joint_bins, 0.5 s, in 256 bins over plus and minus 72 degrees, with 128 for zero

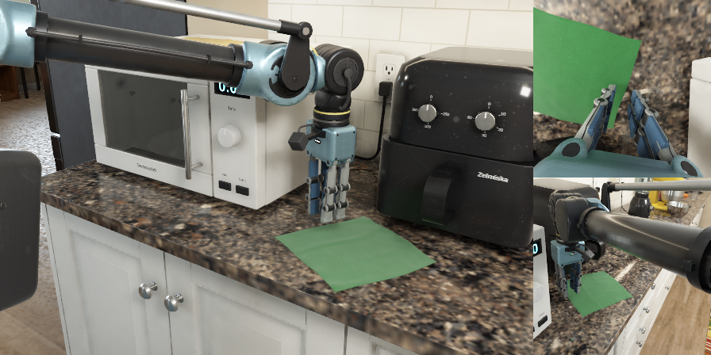R joints 124 19 102 1 91 -8, -123 -576 43, 1 1 -100, 90 -43 0, 30. Camera -535 197 434, 54 -76 -36, -82 -58 0

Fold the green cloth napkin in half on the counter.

128 129 128 128 128 130 63
